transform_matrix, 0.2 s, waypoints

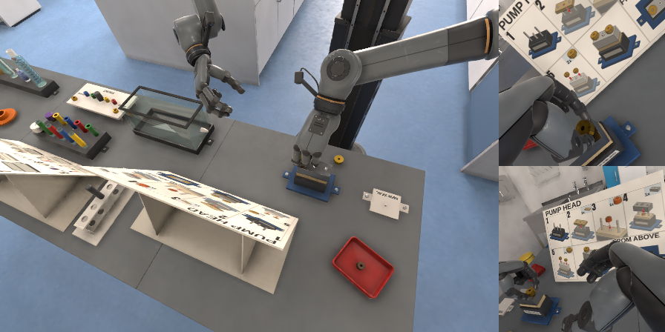R 435 -157 971, -17 82 -55, 98 19 -1, 62, tips 17 7 124, 27 86 124, 6 86 124, -13 40 66. L 445 71 891, -1 2 -100, -99 -11 1, 8, tips 16 -29 123, 25 -63 124, 6 -44 68, -13 -40 60. Base. Camera 783 196 1420, -39 -37 -85, -58 81 -8
right matrix: -0.096 0.981 -0.169 0.435 0.543 0.194 0.817 -0.157 0.835 -0.013 -0.551 0.971; gripper: 0.062; thumb: 0.017 0.007 0.124; index: 0.027 0.086 0.124; middle: 0.006 0.086 0.124; ring: -0.013 0.040 0.066
left matrix: 0.107 -0.994 -0.015 0.445 -0.994 -0.107 0.020 0.071 -0.022 0.013 -1.000 0.891; gripper: 0.008; thumb: 0.016 -0.029 0.123; index: 0.025 -0.063 0.124; middle: 0.006 -0.044 0.068; ring: -0.013 -0.040 0.060
base: 0.000 0.000 0.000

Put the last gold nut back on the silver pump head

right matrix: -0.096 0.981 -0.169 0.435 0.544 0.194 0.817 -0.156 0.834 -0.013 -0.552 0.971; thumb: 0.017 0.008 0.124; ring: -0.013 0.040 0.067
left matrix: -0.381 -0.925 -0.017 0.447 -0.925 0.381 0.011 0.075 -0.004 0.020 -1.000 0.891; gripper: 0.000; thumb: 0.017 -0.034 0.122; index: 0.024 -0.058 0.123; middle: 0.006 -0.044 0.069; ring: -0.013 -0.040 0.061
